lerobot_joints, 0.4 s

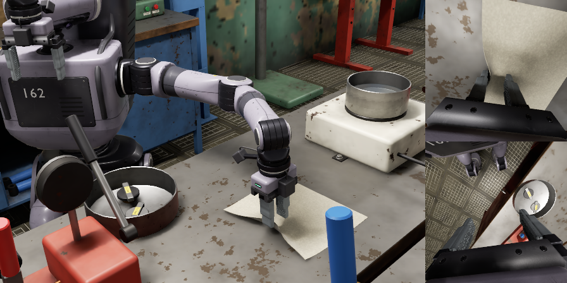R joints 154 -13 -118 56 -17 101 -122, 334 66 326, 0 0 -100, 0 100 0, 94. L joints 91 64 -84 51 83 -97 32, 468 601 33, -3 4 -100, -71 70 5, 36. Torso joints 307. Camera 1384 554 713, -88 -8 -47, -7 100 -4
{"right_j1.pos": 154.2, "right_j2.pos": -12.6, "right_j3.pos": -117.7, "right_j4.pos": 55.6, "right_j5.pos": -17.4, "right_j6.pos": 100.7, "right_j7.pos": -121.7, "right_grip.pos": 100, "left_j1.pos": 91.2, "left_j2.pos": 63.7, "left_j3.pos": -84.0, "left_j4.pos": 51.1, "left_j5.pos": 83.1, "left_j6.pos": -97.1, "left_j7.pos": 32.1, "left_grip.pos": 38, "t1.pos": 307.3}

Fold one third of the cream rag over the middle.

{"right_j1.pos": 154.2, "right_j2.pos": -12.6, "right_j3.pos": -117.7, "right_j4.pos": 55.6, "right_j5.pos": -17.4, "right_j6.pos": 100.7, "right_j7.pos": -121.7, "right_grip.pos": 100, "left_j1.pos": 90.8, "left_j2.pos": 63.8, "left_j3.pos": -83.8, "left_j4.pos": 50.9, "left_j5.pos": 83.7, "left_j6.pos": -96.6, "left_j7.pos": 31.4, "left_grip.pos": 38, "t1.pos": 307.3}
